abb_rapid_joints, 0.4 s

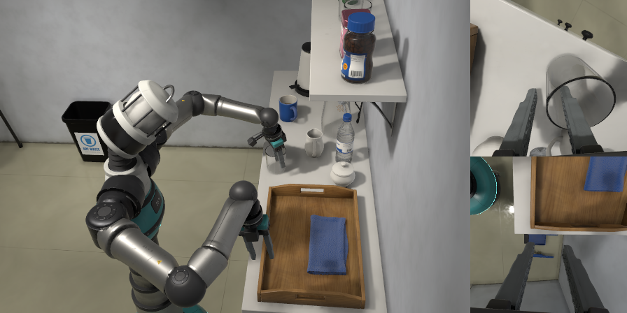R joints 92 42 -80 116 -94 96 -16, 393 -107 204, 17 0 -99, 98 -2 17, 39. L joints 51 75 -58 90 70 -77 44, 406 459 64, 15 15 -98, -50 86 5, 32. Torso joints 230. Camera 507 -996 1285, -14 76 -63, 99 13 -7
T_ROB_R: MoveAbsJ [91.6,42.2,-80.4,115.7,-93.8,96.1,-15.8], vmax, fine, tool0;
T_ROB_R: g_MoveTo 39.4;
T_ROB_L: MoveAbsJ [50.6,75.1,-57.9,89.6,70.1,-77.2,43.8], vmax, fine, tool0;
T_ROB_L: g_MoveTo 32.4;
Set_torso [230.1];

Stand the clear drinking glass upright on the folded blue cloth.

T_ROB_L: MoveAbsJ [48.9,73.7,-58.6,87.2,69.2,-74.4,43.0], vmax, fine, tool0;
